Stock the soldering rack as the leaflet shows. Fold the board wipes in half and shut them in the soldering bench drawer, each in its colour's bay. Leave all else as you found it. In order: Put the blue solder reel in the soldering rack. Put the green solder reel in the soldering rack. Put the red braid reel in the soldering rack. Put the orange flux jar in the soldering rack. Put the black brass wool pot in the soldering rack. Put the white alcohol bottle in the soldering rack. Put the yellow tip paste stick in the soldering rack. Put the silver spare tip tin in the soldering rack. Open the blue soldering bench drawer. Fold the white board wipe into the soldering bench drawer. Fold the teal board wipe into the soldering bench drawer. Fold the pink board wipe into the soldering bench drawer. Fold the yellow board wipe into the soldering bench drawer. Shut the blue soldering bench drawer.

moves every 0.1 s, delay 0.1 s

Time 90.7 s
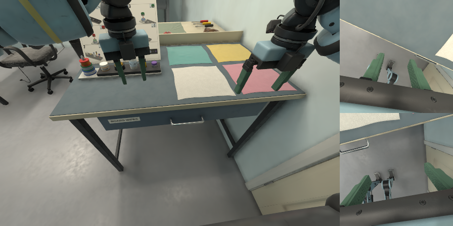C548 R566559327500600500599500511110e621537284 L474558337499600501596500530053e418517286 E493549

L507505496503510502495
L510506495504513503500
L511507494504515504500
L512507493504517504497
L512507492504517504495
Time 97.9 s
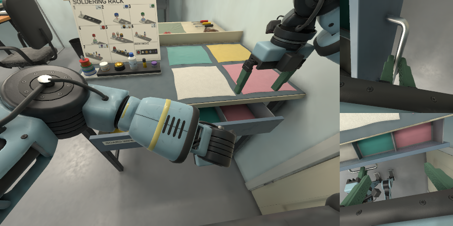C548 R566559327500600500599500511110e621537284 L524611307495589546511546412012e455536290 E493549

L503501472495501500500
L503501472495501500500
L503501474495500500500
L503501474495500501500e502514500
L503502474495501500500
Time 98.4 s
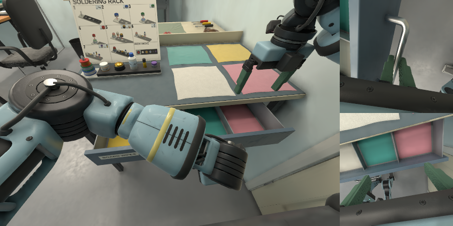C548 R566559327500600500599500511110e621537284 L526611292495592539512539409012e456540290 E493549

L502502477495501500500
L502502483
L501502491497500501500
hold
hold
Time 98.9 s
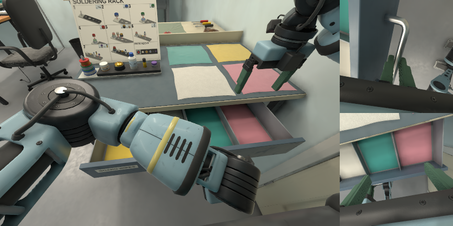C548 R566559327500600500599500511110e621537284 L527611285496594534512534407012e457542290 E493549

L500501494499501500500
L501501488497501500500
L502501484496501500500
L502501485e502511499
L502502485497501500500e500515499
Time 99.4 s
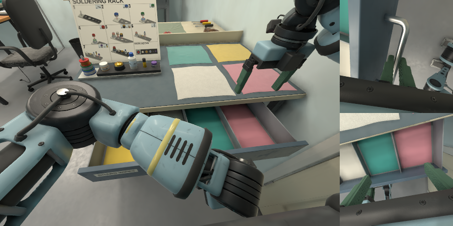C548 R566559327500600500599500511110e621537284 L527611279496595531512531406012e458544289 E493549

L502502487496501500500e502514498
L501502491e501509499
hold
hold
hold
